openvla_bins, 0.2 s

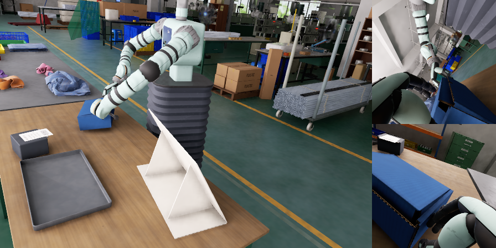R -460 -147 1656, 10 99 3, -94 10 -32, 20, tips 13 23 104, 18 56 105, 4 56 105. L -428 -71 1429, -33 45 83, -5 87 -50, 75, tips 13 5 105, 17 -83 106, 3 -83 105. Base. Camera 1462, 10 -91 -40

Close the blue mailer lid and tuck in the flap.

126 133 128 127 127 137 74 128 128 128 128 128 128 128 128 128 125 132 127 127 126 138 191 128 128 128 128 128 128 128 128 128 128 128 128
